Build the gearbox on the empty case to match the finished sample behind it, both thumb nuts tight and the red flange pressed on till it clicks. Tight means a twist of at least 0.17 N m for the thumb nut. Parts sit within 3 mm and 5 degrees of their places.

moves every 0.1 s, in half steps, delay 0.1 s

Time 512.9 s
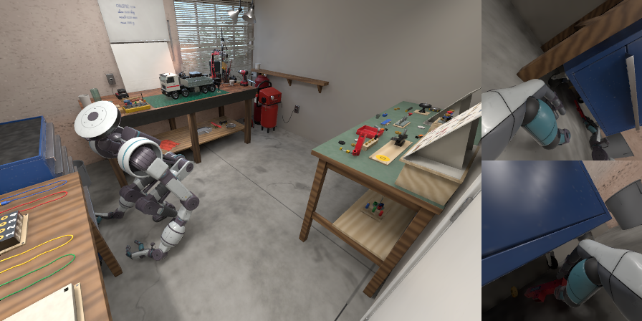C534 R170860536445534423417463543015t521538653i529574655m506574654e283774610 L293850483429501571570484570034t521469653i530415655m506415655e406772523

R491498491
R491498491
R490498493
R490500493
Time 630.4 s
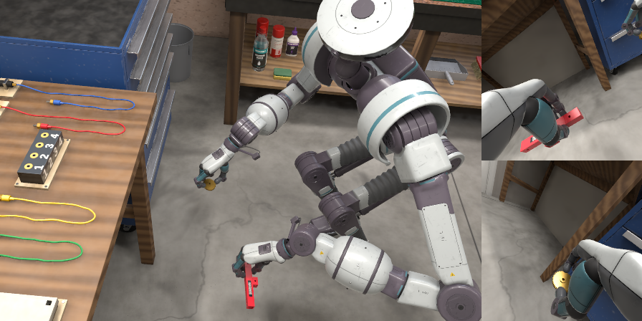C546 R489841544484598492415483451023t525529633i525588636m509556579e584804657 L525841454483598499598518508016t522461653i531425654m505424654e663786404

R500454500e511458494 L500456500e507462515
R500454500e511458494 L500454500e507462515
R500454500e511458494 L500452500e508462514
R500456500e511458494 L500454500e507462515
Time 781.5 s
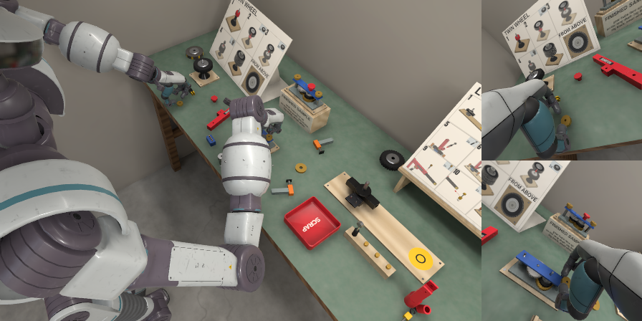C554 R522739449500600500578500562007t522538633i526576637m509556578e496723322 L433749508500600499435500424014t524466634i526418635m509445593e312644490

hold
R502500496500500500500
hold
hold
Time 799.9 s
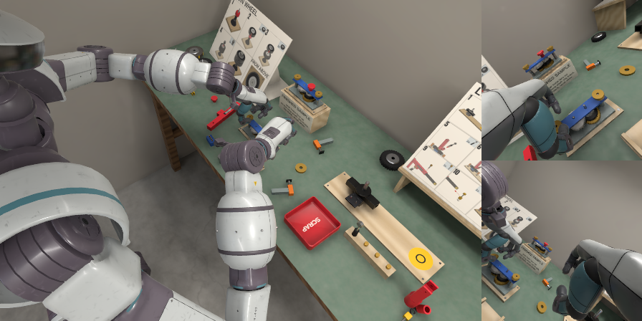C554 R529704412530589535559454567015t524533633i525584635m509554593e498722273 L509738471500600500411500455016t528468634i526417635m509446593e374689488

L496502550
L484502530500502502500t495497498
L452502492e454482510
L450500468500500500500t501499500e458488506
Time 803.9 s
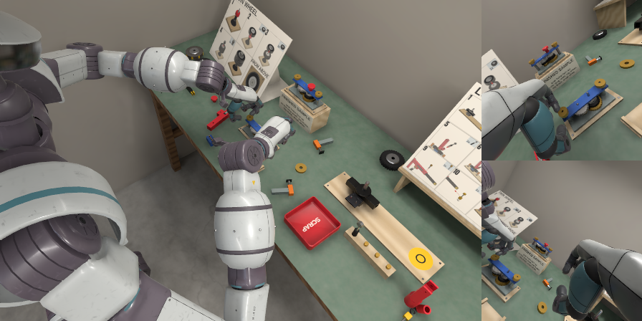C554 R528704413531589535558454567015t524533633i525584635m509554593e498722273 L503738473500600500411500454017t523467633i525413637m509446593e366687489

L506500454i501506498
L518500472
L550498510i500505499
L550500532i499500500
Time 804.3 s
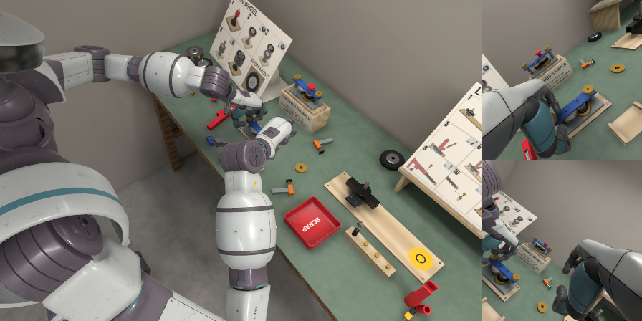C554 R528704412531589535559454567015t524533633i525584635m509554593e499722273 L507738466500600500411500455014t524467633i526418635m509446593e371690488

L514502534i500498500
L484502520
L482498512
Lt496499499
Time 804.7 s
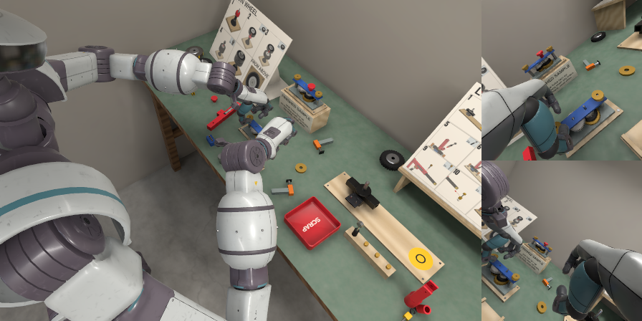C554 R529704413530589535559454567015t524533633i525584635m509554593e498722273 L510738471500600500411500455016t528468634i526417635m509446593e375689488

Lt495499499
hold
Lt495498499
L494502514
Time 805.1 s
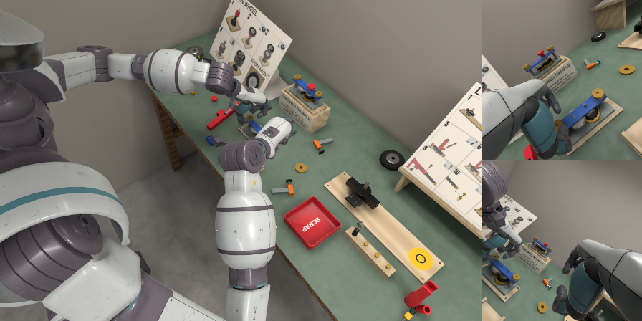C554 R529704413530589535559454567015t524533633i525584635m509554593e498722273 L509738471500600500411500455017t526468634i526417635m509446593e374689488

L488502528t495497499
L490502542
L498502550t495496498
L482504526t498495498e478482510
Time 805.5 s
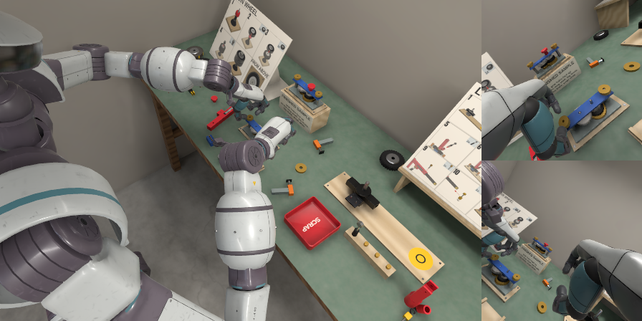C554 R528704413530589535558454567015t524533633i525584635m509554593e498722274 L507738476500600500411500455017t521468634i526417635m509446593e371688489

L448502488t502498499
L448500468t503501501
L486498466t503502501
L520498470
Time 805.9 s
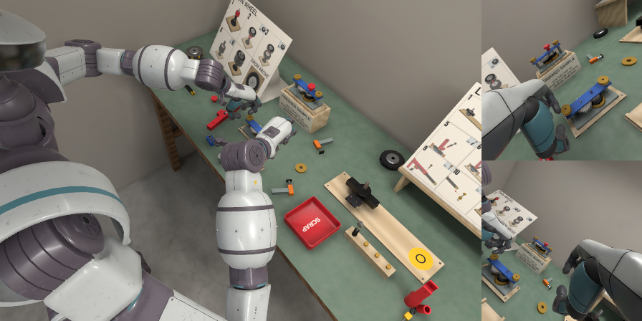C554 R528704413530589535558454567015t524533633i525584635m509554593e499722274 L500738475500600500411500455014t523466633i526416635m509446593e364685490

L528502468i500501500
L518504460i501504500
L506500454i501505499
L516498474i501506499
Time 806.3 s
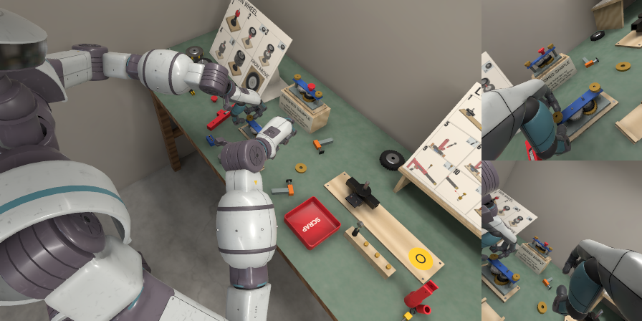C554 R529705413530589535559454567015t524533633i525584635m509554593e498722274 L505739469500600500411500455017t524467633i525414636m509446593e369688489

L550500510
L550502532i500501500
L514502532i499498500e504488506
L480500528
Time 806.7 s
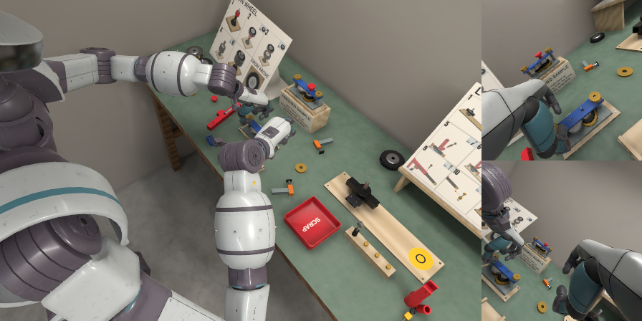C554 R529704413530589535559454567015t524533633i525584635m509554593e498722273 L512739470499600499411499455016t526468633i526418635m509446593e376690488

L472498534i500499500
L482500542
L494502550t495497498
L484502530t495496498
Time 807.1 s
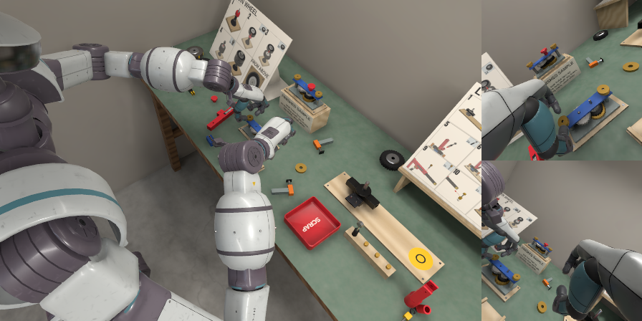C554 R528704412531589535558454567015t524533633i525584635m509554593e498722273 L507738476500600500411500455017t526469635i526417635m509446593e372688489

L452502494
L450500468t501500500
L486496466
L518498470
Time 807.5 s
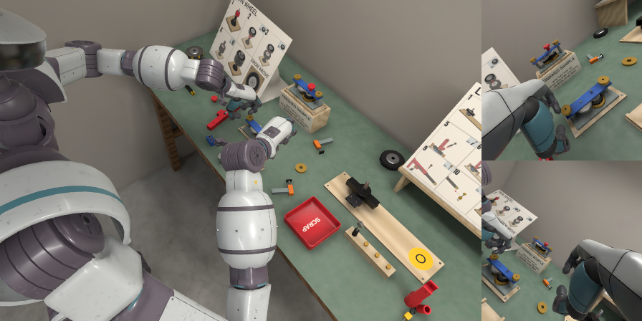C554 R528704413530589535558454567015t524533633i525584635m509554593e498722273 L501738474500600500411500455015t523466633i525416636m509446593e365687490

L528502468e532510494
L520504460
L506500454i501505498
L516498474i501505498
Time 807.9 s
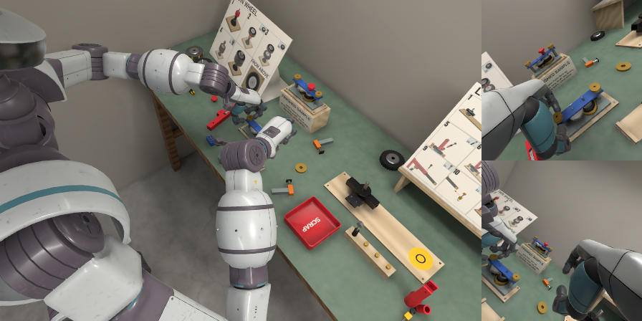C554 R529704413530589535559454567015t524533633i525584635m509554593e498722273 L505739469500600500411500455016t524466633i525414636m509446593e369688489

L548498510i500504499
L550500532i500501500
L514502532i500499501
L482502528
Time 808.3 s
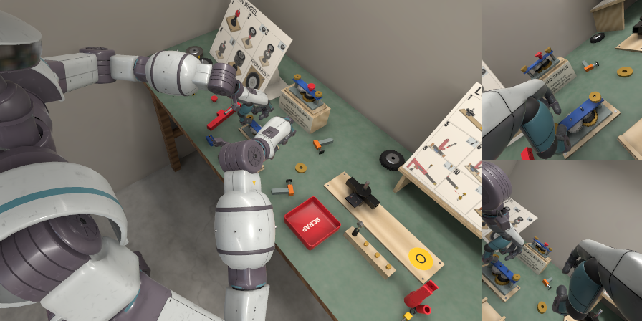C554 R529704413530589535559454567015t524533633i525584635m509554593e498722273 L512739470500600500411499455015t525467633i526418635m509446593e376690487

L472500534
L480502542t495499500
L492504552t493498499
L482504532t494497498e476482512
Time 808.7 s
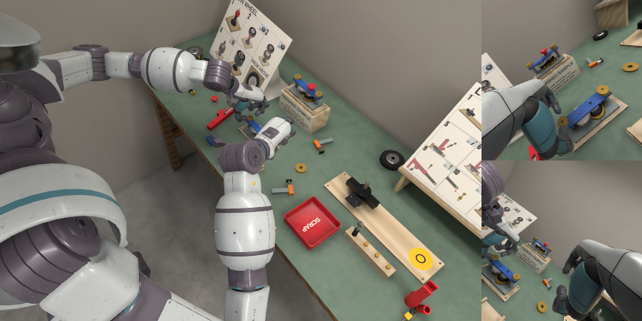C554 R528703412531589535558453567015t524533633i525584635m509554593e498722273 L507738475500600500411500455017t526469634i526417635m509446593e372688489

L452504494t496496498e452482512
L452500468t500499500
L486496466t502500501
L518496470
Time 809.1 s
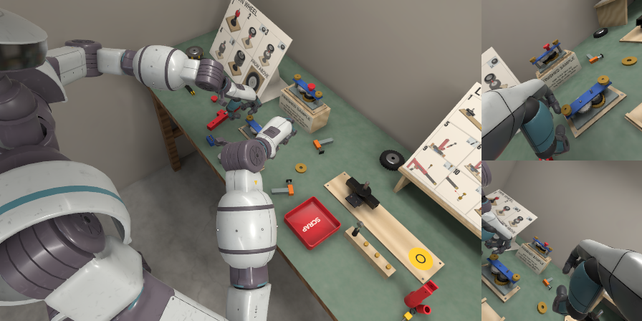C554 R529704413530589535559454567015t524533633i525584635m509554593e499722274 L501739475500600500411500455014t522466633i526417635m509446593e364686491

L526502468
L518504460
L506502454i501505498
L518498472i501506498
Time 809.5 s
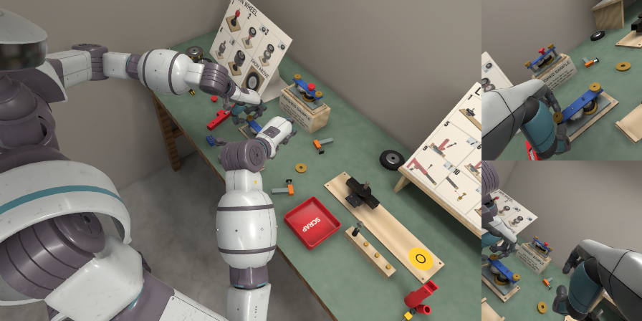C554 R529704413530589535559454567015t524533633i525584635m509554593e498722274 L505739469500600500411500455016t524466634i525413636m509446593e369688489

L550498510
L550500532i500501500
L514504534i499499500
L480502528e474482510
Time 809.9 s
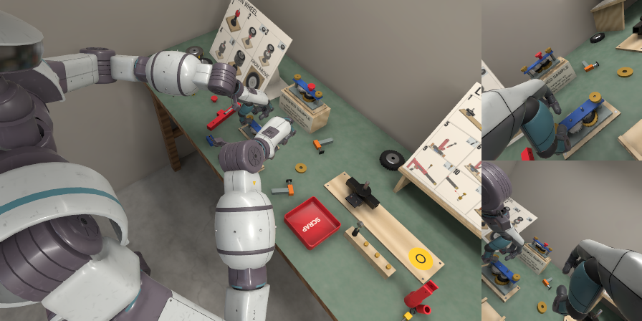C554 R529704413530589535559454567015t524533633i525584635m509554593e498722274 L512739470500600500411499455015t525467634i526418635m509446593e376691487

L472500534t498499499i500499500
L480502542t495499499
L494504550t494497498
L504504542t494496498
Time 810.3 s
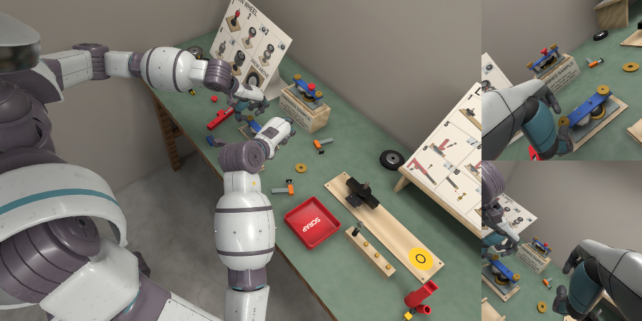C554 R528704412531589535558454567015t524533633i525584635m509554593e498722273 L507738475500600500411500455017t526469634i526417635m509446593e372688489

hold
Lt501499500
Lt502501500
hold
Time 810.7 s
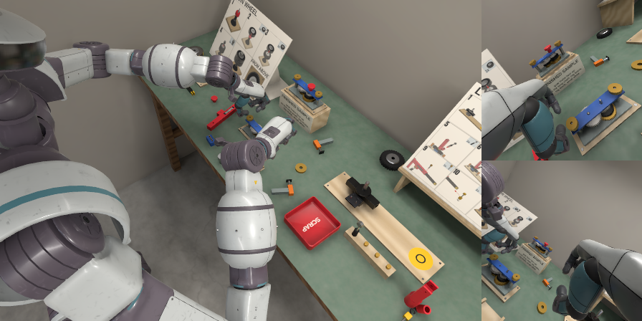C554 R529704413530589535559454567015t524533633i525584635m509554593e498722273 L508739480500600500411500455014t523466633i526417635m509446593e371687490

Lt501501500
hold
L502504500
hold
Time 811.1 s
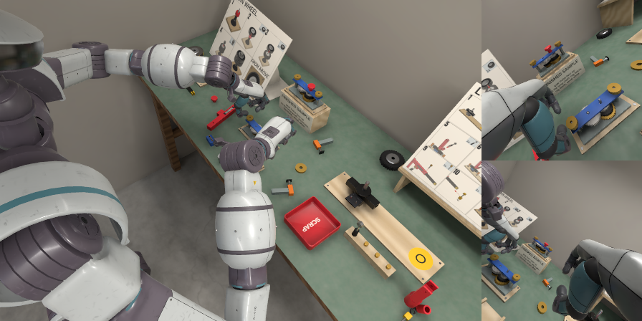C554 R529704413530589535559454567015t524533633i525584635m509554593e498722273 L508739480500600500411500455015t524467633i526417635m509446593e371687490

hold
hold
hold
L466500484
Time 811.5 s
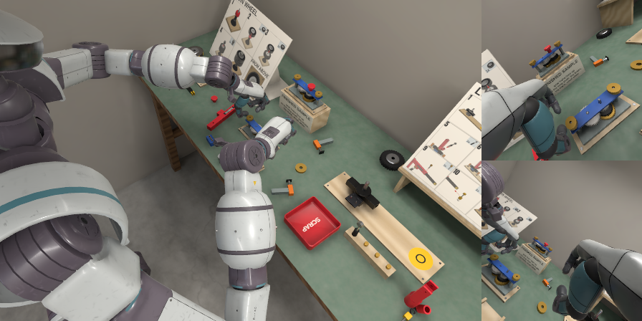C554 R529704413530589535559454567015t524533633i525584635m509554593e498722273 L508739479500600500411500455015t524467633i526417635m509446593e371687490

L440500466
L458500464
L502498470
L526500472
